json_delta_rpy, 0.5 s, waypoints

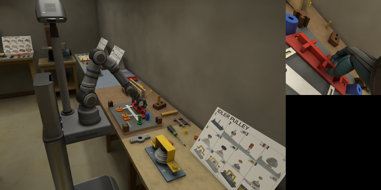R 456 61 60, -1 1 -100, 100 3 -1, 23, tips 12 20 104, 18 56 106, 3 56 106. Base. Camera -80 -1103 765, 39 82 -42, 91 -42 2

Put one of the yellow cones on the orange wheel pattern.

{"arm": {"position": {"x": -0.2, "y": 0.5, "z": 13.3}, "grip": 0.30, "thumb": {"thumb_x": 0.1, "thumb_y": -0.1, "thumb_z": 0.0}, "index": {"index_x": 0.0, "index_y": 1.6, "index_z": 0.0}, "middle": {"middle_x": 0.0, "middle_y": 1.7, "middle_z": 0.0}}}
